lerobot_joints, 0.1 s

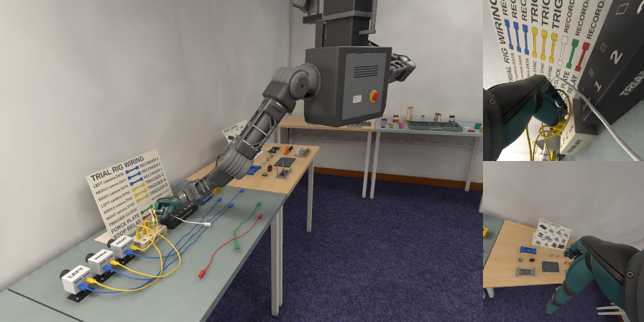R joints 113 89 -75 130 -90 91 -139, 400 -352 622, 0 0 -100, 100 0 0, 96, tips 15 -12 123, 21 106 124, 4 106 125, -13 107 122. L joints 7 41 -30 64 -32 -65 69, 443 639 59, -20 71 -68, -81 -51 -29, 0, tips 5 -43 121, 16 -59 126, 7 -45 62, -10 -43 56. Torso joints 566. Base. Camera -695 1004 681, 77 -56 -30, -60 -80 -4
{"right_j1.pos": 112.7, "right_j2.pos": 89.2, "right_j3.pos": -74.9, "right_j4.pos": 129.8, "right_j5.pos": -89.6, "right_j6.pos": 90.8, "right_j7.pos": -139.5, "right_grip.pos": 100, "right_thumb_x.pos": 14.9, "right_thumb_y.pos": -12.1, "right_thumb_z.pos": 123.1, "right_index_x.pos": 21.1, "right_index_y.pos": 105.7, "right_index_z.pos": 124.2, "right_middle_x.pos": 3.9, "right_middle_y.pos": 106.3, "right_middle_z.pos": 125.3, "right_ring_x.pos": -12.5, "right_ring_y.pos": 106.7, "right_ring_z.pos": 121.6, "left_j1.pos": 7.0, "left_j2.pos": 41.0, "left_j3.pos": -29.7, "left_j4.pos": 64.4, "left_j5.pos": -31.9, "left_j6.pos": -65.4, "left_j7.pos": 69.1, "left_grip.pos": 0, "left_thumb_x.pos": 4.9, "left_thumb_y.pos": -43.4, "left_thumb_z.pos": 121.4, "left_index_x.pos": 16.4, "left_index_y.pos": -59.1, "left_index_z.pos": 126.3, "left_middle_x.pos": 6.7, "left_middle_y.pos": -45.0, "left_middle_z.pos": 62.5, "left_ring_x.pos": -9.9, "left_ring_y.pos": -43.3, "left_ring_z.pos": 55.6, "t1.pos": 566.2, "forward.pos": 0.0, "left.pos": 0.0, "turn_left.pos": 0.0}

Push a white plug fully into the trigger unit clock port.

{"right_j1.pos": 112.8, "right_j2.pos": 89.4, "right_j3.pos": -74.8, "right_j4.pos": 129.8, "right_j5.pos": -89.4, "right_j6.pos": 91.0, "right_j7.pos": -139.6, "right_grip.pos": 100, "right_thumb_x.pos": 14.9, "right_thumb_y.pos": -12.0, "right_thumb_z.pos": 123.1, "right_index_x.pos": 21.1, "right_index_y.pos": 105.6, "right_index_z.pos": 124.3, "right_middle_x.pos": 3.9, "right_middle_y.pos": 106.3, "right_middle_z.pos": 125.3, "right_ring_x.pos": -12.6, "right_ring_y.pos": 106.7, "right_ring_z.pos": 121.6, "left_j1.pos": 6.9, "left_j2.pos": 40.4, "left_j3.pos": -30.1, "left_j4.pos": 63.2, "left_j5.pos": -32.1, "left_j6.pos": -65.0, "left_j7.pos": 69.7, "left_grip.pos": 0, "left_thumb_x.pos": 20.1, "left_thumb_y.pos": -78.3, "left_thumb_z.pos": 101.0, "left_index_x.pos": 25.2, "left_index_y.pos": -15.7, "left_index_z.pos": 99.0, "left_middle_x.pos": 6.7, "left_middle_y.pos": -44.9, "left_middle_z.pos": 62.9, "left_ring_x.pos": -9.9, "left_ring_y.pos": -43.3, "left_ring_z.pos": 55.5, "t1.pos": 565.8, "forward.pos": 0.0, "left.pos": 0.0, "turn_left.pos": 0.0}
